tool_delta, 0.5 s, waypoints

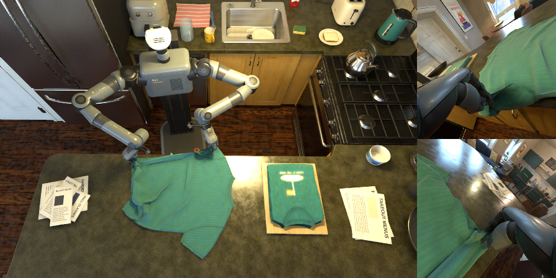R -471 1415 579, 0 100 0, -88 0 -48, 0, tips 17 42 123, 24 51 125, 6 45 124, -14 43 56. L -9 1400 659, 2 99 -17, -54 16 83, 0, tips 11 -48 120, 22 -35 118, 6 -63 126, -13 -48 119. Base. Camera 1459, -1 89 46, 100 1 0

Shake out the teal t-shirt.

R500500503500500500500t506538478i498477489m500483488r500500500 L500500503t510471482i499510494m500518492r500500500 B500500500
